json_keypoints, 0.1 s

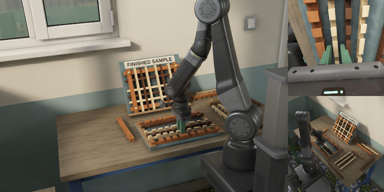R 322 145 830, 0 0 -100, 100 0 0, 22. Base. Camera -788 621 1481, 90 -25 -36, -29 -95 -6
{"arm": {"points": [321.9, 144.6, 950.0, 300.5, 144.7, 830.0, 343.0, 144.9, 830.0]}, "base": [0.0, 0.0, 0.000]}

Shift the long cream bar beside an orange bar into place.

{"arm": {"points": [321.5, 144.2, 949.6, 311.3, 144.5, 829.6, 331.7, 144.5, 829.6]}, "base": [-0.1, 0.0, 0.000]}
